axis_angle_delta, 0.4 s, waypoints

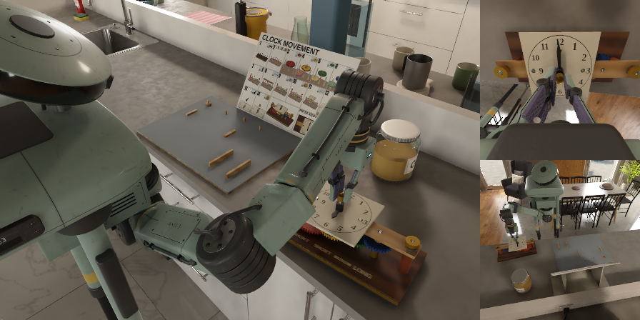R 581 -294 159, 0 0 -100, 13 -99 0, 13. Base. Camera 25 -621 719, 51 62 -60, 75 -66 -5

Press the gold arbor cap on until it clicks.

position: 0.1 0.0 -0.5; rotation: 0.89 -0.44 0.09 0.1; gripper: 0.7
base: 0.0 0.0 0.0
